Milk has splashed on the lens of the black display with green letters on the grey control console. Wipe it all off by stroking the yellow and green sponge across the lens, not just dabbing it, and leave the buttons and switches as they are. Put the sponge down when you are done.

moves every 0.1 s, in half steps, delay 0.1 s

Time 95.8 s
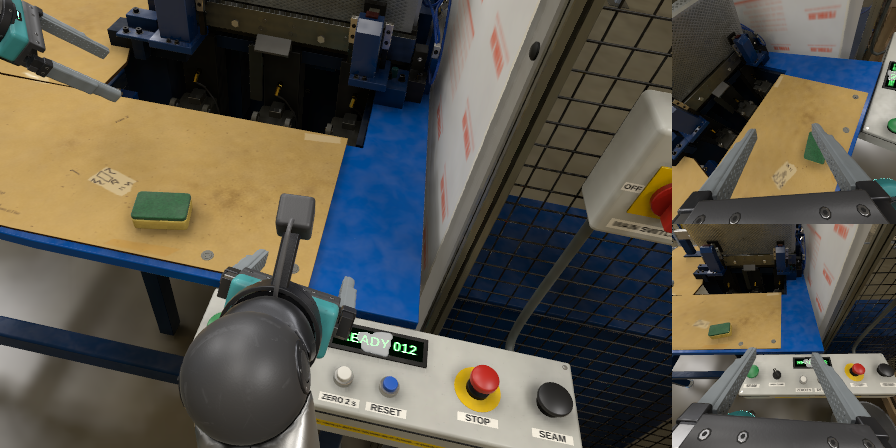C548 R504603325513562577597510476080e506611230 L430607413561567542540520410080e332589372

hold
L501506497500502500500
L503514495498504501500
L505530490494508502500
L505550484492512502500
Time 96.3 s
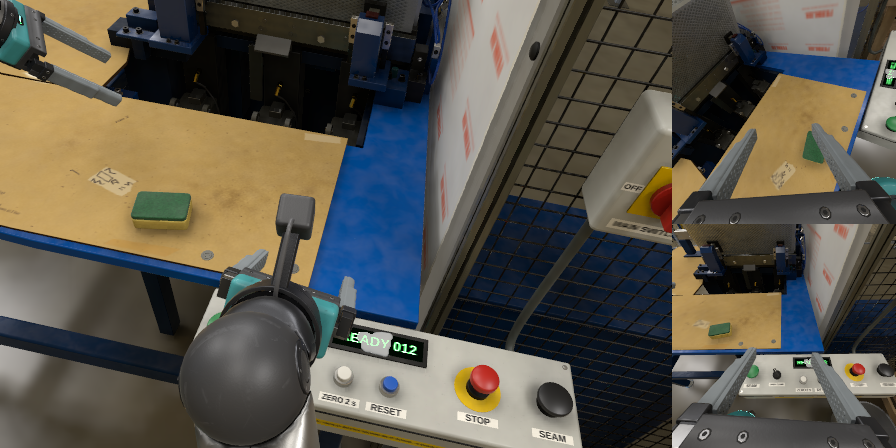C548 R504603325513562577597510476080e506611230 L431610412562568540538519409080e331589372

L506570479490516503500
L504586473489520504500
L505594475487522504500
L508594479487524504500
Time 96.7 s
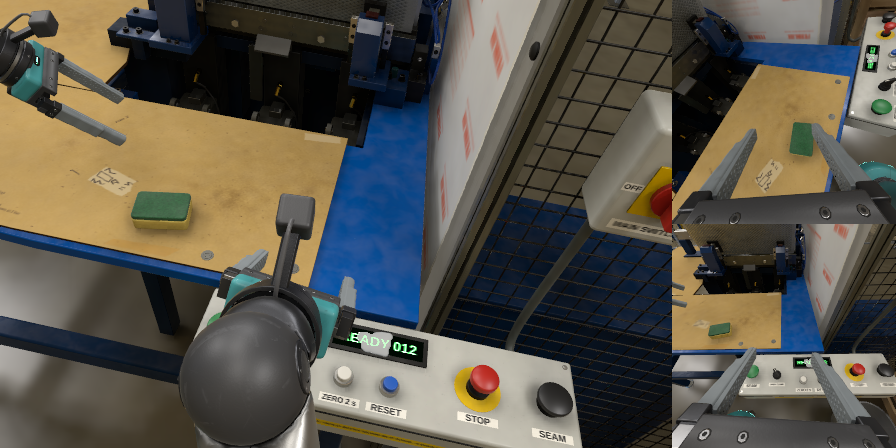C548 R504603325513562577597510476080e506611230 L432629406564573523523511403080e330588370

L510592480487522504500e510512518
L509586482487520504500
L510572486490518503500
L511556490492514502500
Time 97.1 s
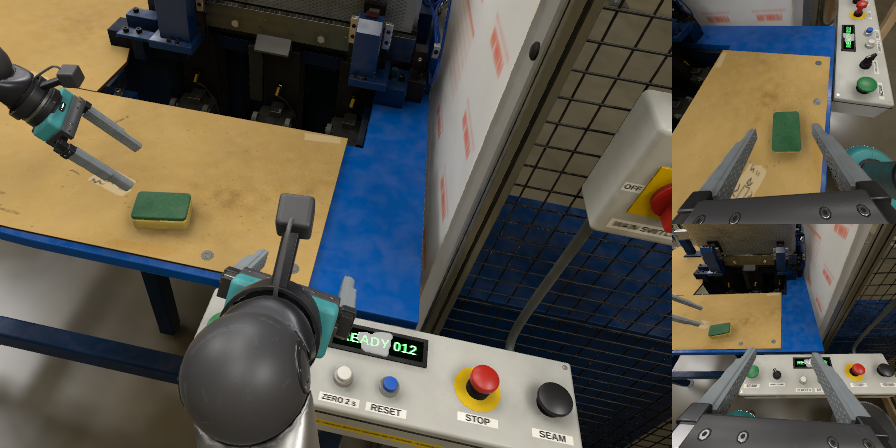C548 R504603325513562577597510476080e506611230 L435648402565576506507502400080e333590375

L509532495494508502500
L504514499
hold
L502502499
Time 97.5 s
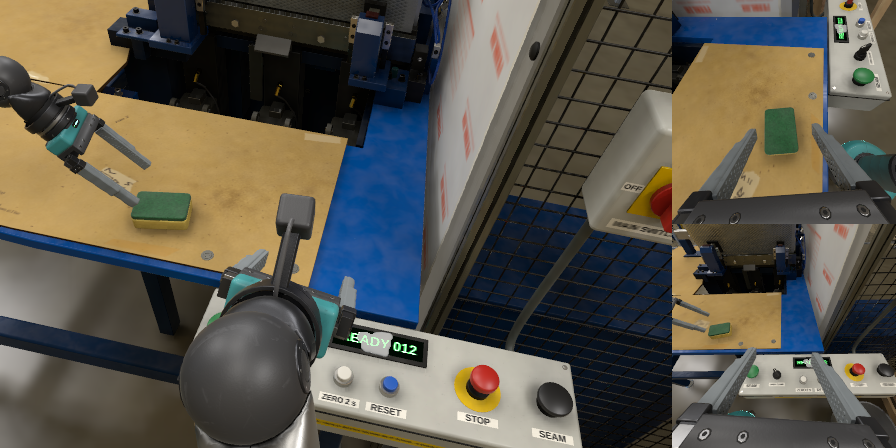C548 R504603325513562577597510476080e506611230 L436652402564577502503500400080e336590377

hold
L500500500
hold
L501504502
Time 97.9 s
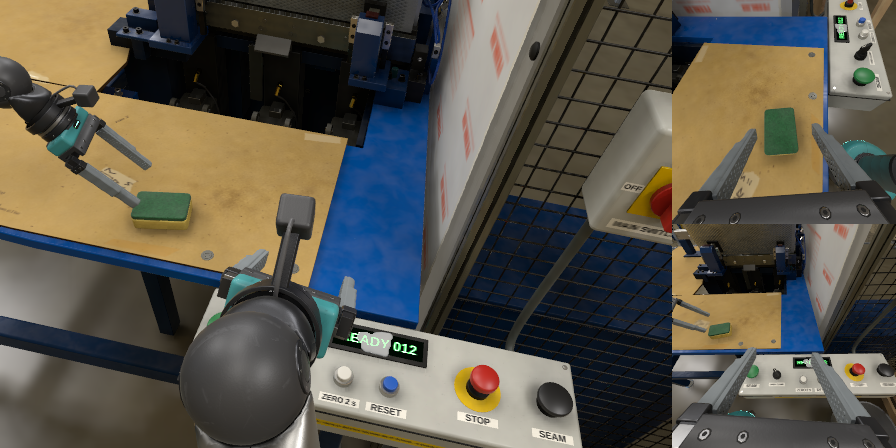C548 R504603325513562577597510476080e506611230 L436652402564577502503500400080e336590377

L504512505
L509528510
L515544514
L519550513
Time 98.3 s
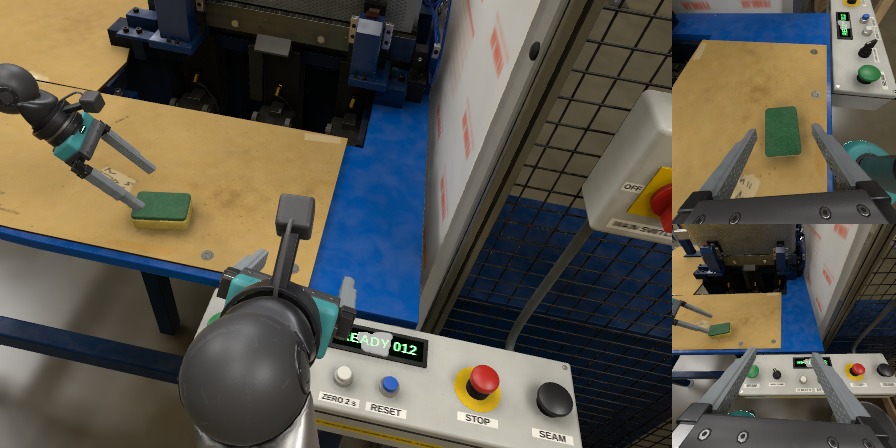C548 R504603325513562577597510476080e506611230 L438658403564577502503499400080e339591380

L516548505
L515542499
L515536499
L513528500
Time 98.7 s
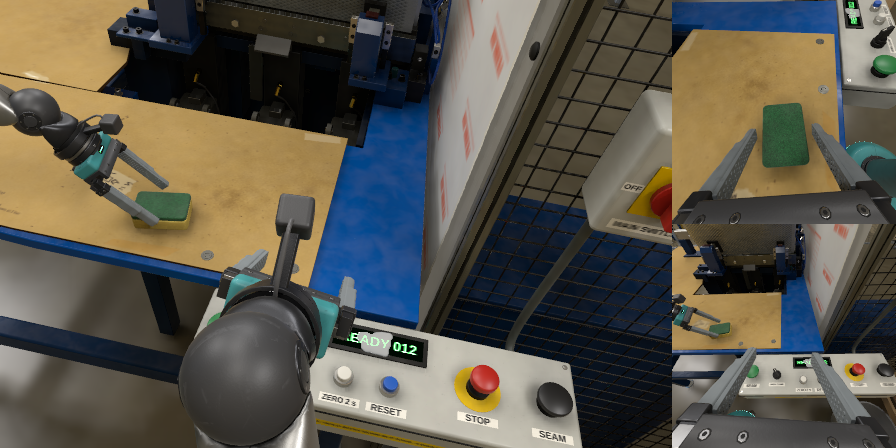C548 R504603325513562577597510476080e506611230 L442668404564577502503500400080e344593385

L509522501
L504514501
hold
hold
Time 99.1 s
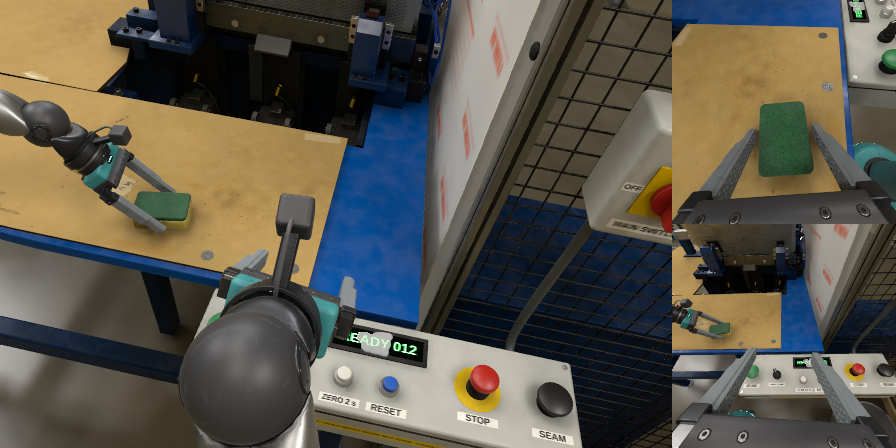C548 R504603325513562577597510476080e506611230 L443671404564577502503500400080e346594386

L500498500500502500465
hold
hold
L500500500
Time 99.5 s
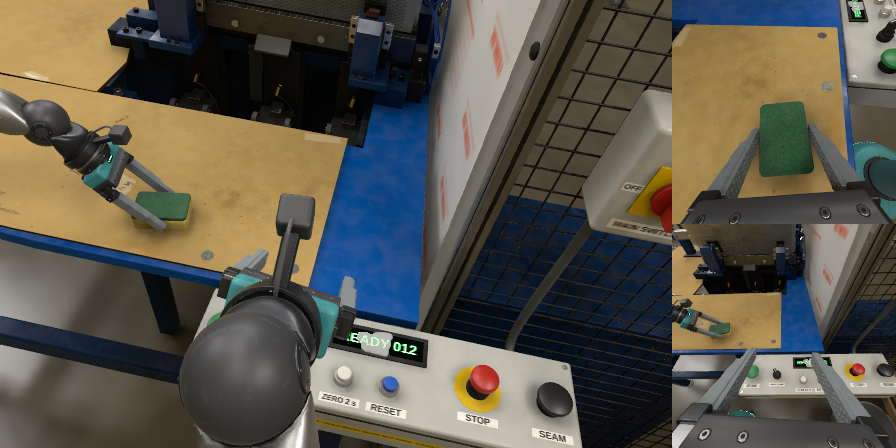C548 R504603325513562577597510476080e506611230 L443671404564577501503500400065e346594386

hold
hold
L500502500500500500497
hold
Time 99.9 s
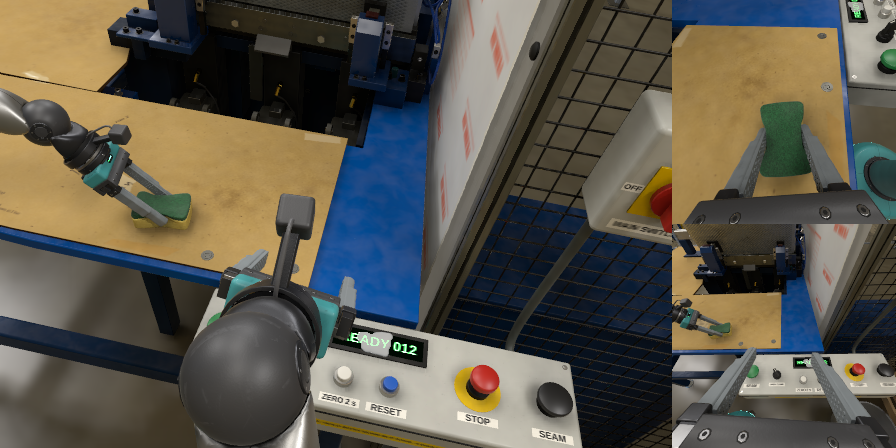C548 R504603325513562577597510476080e506611230 L443671404564576501503500400046e346594386

hold
hold
L500490500
L502474499
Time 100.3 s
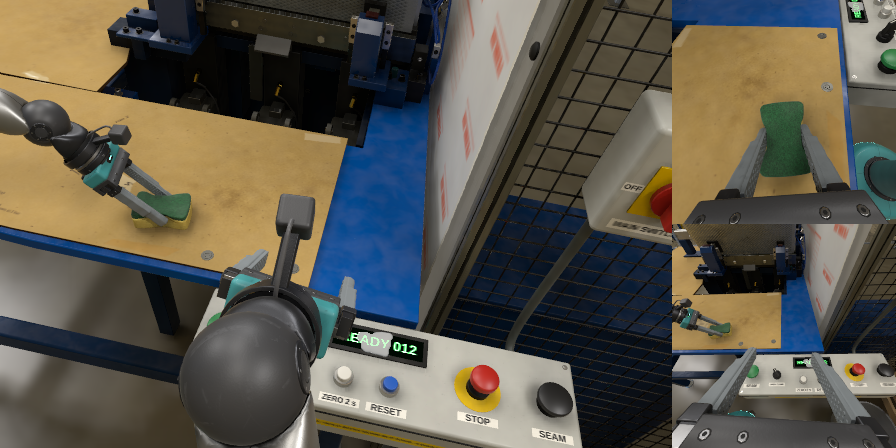C548 R504603325513562577597510476080e506611230 L443670404564577501502500400045e346594386

L511452496500498500500
L525438492
L549444482
L575458473500498500500
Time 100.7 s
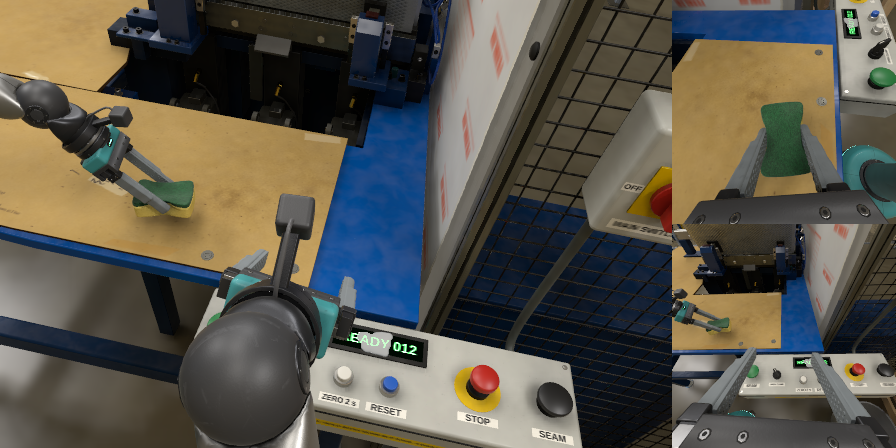C548 R504603325513562577597510476080e506611230 L449659402564577502503500400045e347593387

L590478466500496500500
L598492464
L598498464499496498500
L598500464
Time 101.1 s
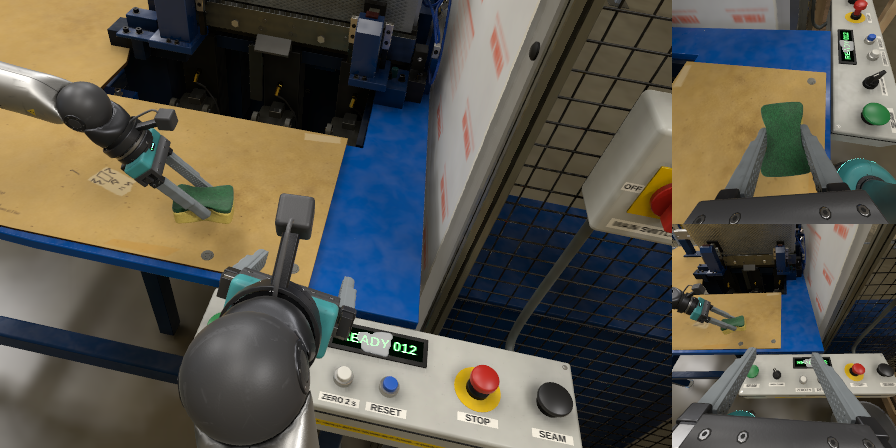C548 R504603325513562577597510476080e506611230 L470656394564577503506499400045e364598395

L598502464500496500500e605514525
L598502464500496500500
L594498465502496499500
L584498468
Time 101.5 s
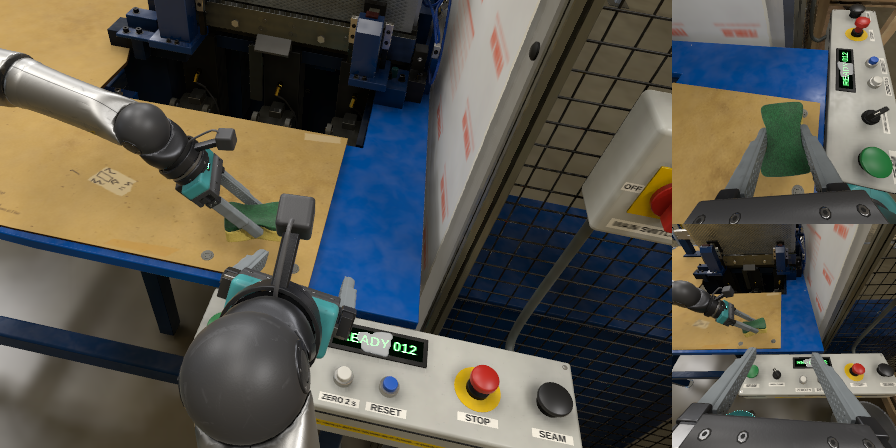C548 R504603325513563577597510476080e506611230 L491656386564577505509500400045e388601399

L567500474
L550500479
L528500489
L511498496
